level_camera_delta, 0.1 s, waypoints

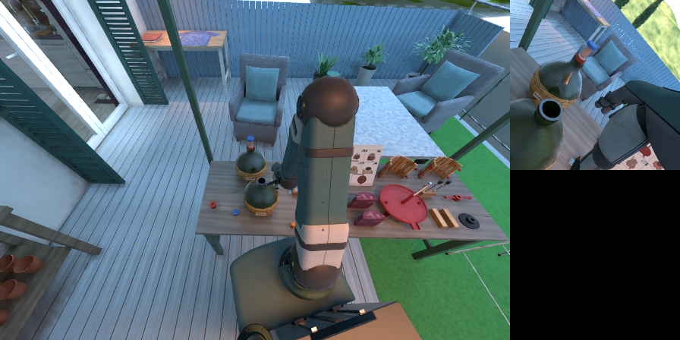R 99 725 499, 0 99 10, -6 -10 99, 96, tips 15 -12 123, 21 106 124, 4 106 125. Base. Head -15 52. Camera 1803, 0 79 61, 100 0 0

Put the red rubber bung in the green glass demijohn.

R498500500500500500500t500500500i500500500m500500500
